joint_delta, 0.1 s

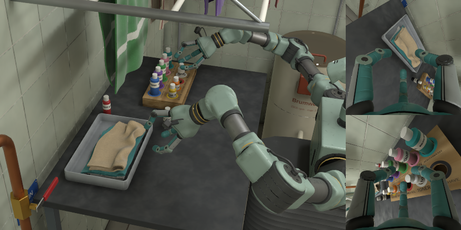R joints 96 68 -74 96 -106 59 -8, 632 -365 102, 79 36 -50, -47 -16 -87, 40, tips 0 -27 147, 24 14 147, -24 14 147. L joints 141 49 -110 110 -116 81 34, 560 238 188, 74 -7 -67, 67 -6 74, 59, tips 0 38 147, 32 -18 146, -32 -19 146. Torso joints 12. Base. Camera 270 1289 1027, 19 -80 -57, -97 -25 3

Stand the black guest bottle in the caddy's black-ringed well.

R509504503502502513494503t500499500i501500500m499501500 L500500500500500500500501t500499500i499500500m500500500 B500500500
